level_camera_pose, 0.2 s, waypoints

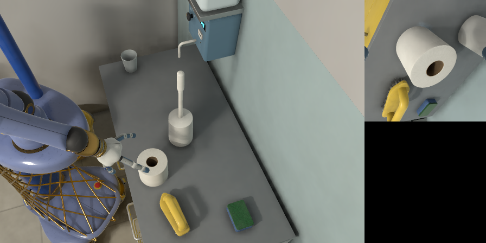R -175 1003 522, 49 85 20, 78 -53 32, 142, tips 0 -82 147, 71 41 146, -70 41 146. Camera 1161, 0 83 56, 100 0 0
R456751381549585520578447532142t500500500i500500500m500500500

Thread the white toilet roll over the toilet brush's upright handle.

Ri499499500m499500500
